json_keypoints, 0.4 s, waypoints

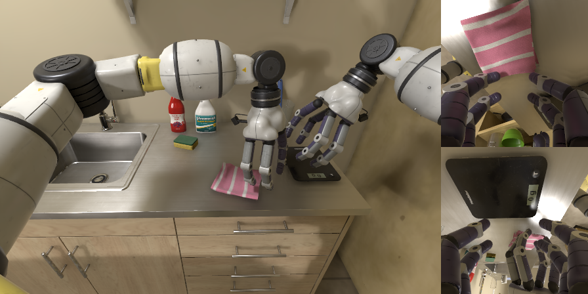R 830 -6 1021, -18 44 -88, -93 -37 0, 120, tips 30 -72 235, 29 73 235, -29 72 235, -29 -72 235. L 710 87 961, -7 -14 -99, 98 -18 -5, 69, tips 29 47 235, 29 -47 235, -29 -47 235, -29 47 235. Camera 155 33 1407, 78 31 -54, 37 -93 0
{"right": {"points": [851.6, -58.6, 1127.0, 895.3, 20.4, 1021.5, 765.6, -31.7, 1021.3], "thumb": [30.0, -72.2, 235.1], "index": [29.5, 73.2, 234.5], "middle": [-29.5, 72.3, 234.9], "ring": [-29.5, -72.3, 234.9]}, "left": {"points": [718.8, 104.3, 1079.2, 753.4, 79.4, 958.6, 666.3, 95.4, 962.9], "thumb": [29.5, 47.0, 234.9], "index": [29.5, -47.2, 234.9], "middle": [-29.5, -47.0, 234.8], "ring": [-29.5, 47.5, 235.1]}}

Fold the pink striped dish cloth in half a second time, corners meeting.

{"right": {"points": [851.5, -58.4, 1127.1, 895.3, 20.6, 1021.6, 765.4, -31.7, 1021.4], "thumb": [30.0, -72.4, 235.1], "index": [29.5, 73.5, 234.5], "middle": [-29.5, 72.7, 234.9], "ring": [-29.5, -72.6, 234.9]}, "left": {"points": [718.0, 103.8, 1073.7, 752.3, 77.7, 953.2, 665.3, 95.3, 957.4], "thumb": [29.5, 47.0, 235.0], "index": [29.5, -47.6, 234.9], "middle": [-29.5, -47.2, 234.9], "ring": [-29.5, 47.3, 235.2]}}
